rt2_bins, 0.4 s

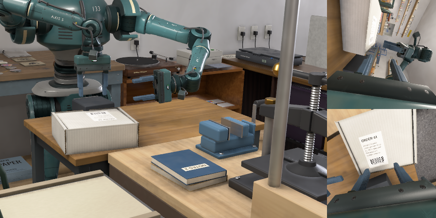R 483 -72 150, 4 0 -100, -6 -100 0, 68. L 475 87 144, -6 -99 -8, -1 -8 100, 51. Base. Camera 2058 -593 561, -86 43 -27, 44 90 4

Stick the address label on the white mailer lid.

0 130 106 156 126 116 116 81 119 147 146 136 128 128 112 128 128 128
